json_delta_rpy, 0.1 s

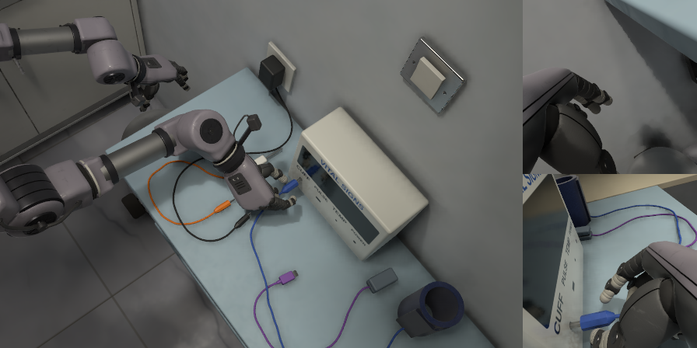R 628 -411 872, 68 -21 -71, -40 -91 -11, 16, tips 15 25 124, 22 68 125, 5 43 74, -11 40 66, -27 37 59. L 595 -12 734, 0 0 -100, -100 0 0, 96, tips 15 12 123, 26 -105 124, 5 -106 125, -16 -106 122, -40 -102 103. Camera 270 -651 1855, 31 27 -91, 79 -61 9

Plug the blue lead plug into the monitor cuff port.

{"right": {"position": {"x": 0.0, "y": 0.0, "z": 0.5}, "grip": 0.12, "thumb": {"thumb_x": -0.1, "thumb_y": 1.5, "thumb_z": 0.0}, "index": {"index_x": -0.1, "index_y": -0.9, "index_z": 0.0}}}
